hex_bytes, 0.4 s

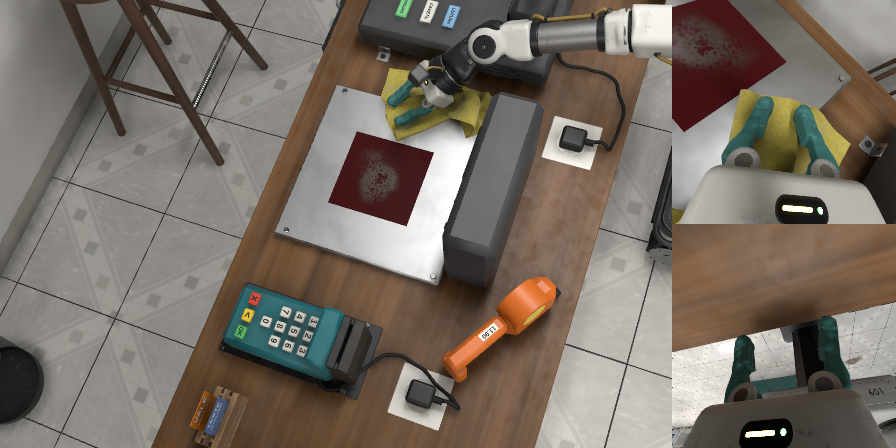R 393 1203 911, 0 100 0, 36 0 93, 72. L -67 1227 691, -78 58 -23, -28 0 96, 24. Camera 1256, -13 92 37, 99 14 0

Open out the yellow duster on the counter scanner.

80080080080080080000080080E8027E97FE809E43
